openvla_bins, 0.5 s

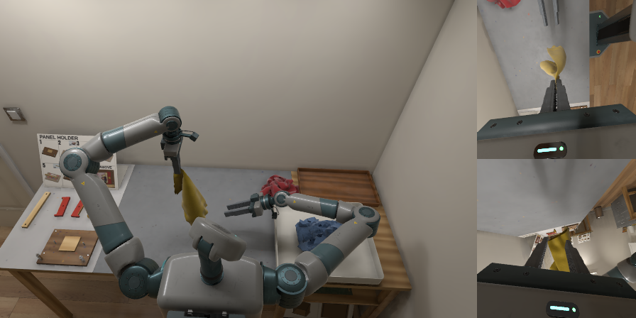R -45 237 1426, -92 25 29, -18 40 -90, 46. L -247 45 1256, -4 71 70, -4 70 -71, 3. Base. Camera 1349, 2 -71 -70

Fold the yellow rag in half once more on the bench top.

107 136 146 183 97 139 91 132 120 123 127 131 125 12 128 128 128
